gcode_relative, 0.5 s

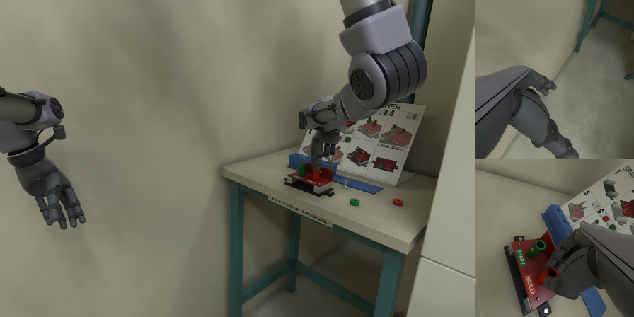R 364 -436 944, -1 2 -100, 96 -29 -1, 14, tips 14 32 124, 22 60 125, 5 60 125, -12 42 56, -28 40 51. L 129 230 934, -52 -32 -79, -84 1 54, 96, tips 15 12 123, 26 -105 124, 5 -106 125, -16 -106 122, -40 -102 103. Base. Camera -488 -38 1253, 94 -15 -30, -16 -99 1

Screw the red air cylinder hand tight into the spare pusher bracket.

T1 G91 G1 X1.1 Y-1.5 Z0.0 A0.0 B-0.3 C-55.8 S0.0
T1 M100 (thumb) -1.2 -9.9 3.8
T1 M100 (index) 0.0 4.9 2.0
T1 M100 (middle) 0.0 4.9 3.2
